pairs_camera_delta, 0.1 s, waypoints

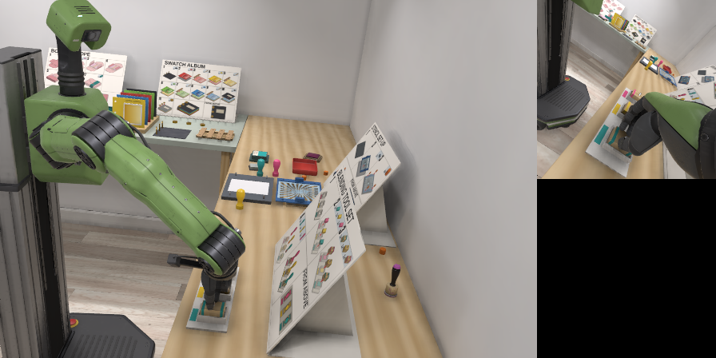R -122 258 974, -13 91 40, 2 -40 92, 11, tips 15 35 124, 24 61 125, 6 60 125, -10 40 66. Base. Camera 675, 10 -92 -39

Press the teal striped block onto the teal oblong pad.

position x=+0 y=+5 z=+1 rotation rx=+0.1 ry=-0.1 rz=+0.2 grip=-4 thumb thumb_x=+0 thumb_y=+4 thumb_z=-1 index index_x=+0 index_y=-1 index_z=+0 middle middle_x=+0 middle_y=-2 middle_z=+0 ring ring_x=+0 ring_y=+0 ring_z=+0 | base forward=+0 left=+0 turn_left=-0.1
